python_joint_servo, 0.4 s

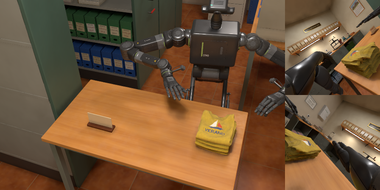R joints 68 71 -68 135 21 -43 64, 489 -172 153, 52 24 -82, 74 34 57, 29, tips 56 104 74, 27 143 97, 5 153 102, -18 145 98, -40 123 85. L joints 25 65 -11 110 104 -34 -33, 524 271 158, 48 -43 -77, -57 52 -64, 96, tips 15 12 123, 21 -106 124, 4 -107 126, -13 -107 122, -28 -104 102. Torso joints 218. Base. Camera 1771 -26 1260, -75 -20 -64, -21 98 -5
right.servo_j([1.188, 1.233, -1.179, 2.357, 0.370, -0.746, 1.115])
right.gripper.move(0.029)
right.move_thumb(0.056, 0.104, 0.074)
right.move_index(0.027, 0.143, 0.097)
right.move_middle(0.005, 0.153, 0.102)
right.move_ring(-0.018, 0.145, 0.098)
right.move_little(-0.040, 0.123, 0.085)
left.servo_j([0.437, 1.143, -0.197, 1.919, 1.816, -0.592, -0.580])
left.gripper.move(0.096)
left.move_thumb(0.015, 0.012, 0.123)
left.move_index(0.021, -0.106, 0.124)
left.move_middle(0.004, -0.107, 0.126)
left.move_ring(-0.013, -0.107, 0.122)
left.move_little(-0.028, -0.104, 0.102)
torso.move(0.218)
base.move(0.000, 0.000, 0.000)

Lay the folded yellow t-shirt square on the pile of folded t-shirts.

finish()
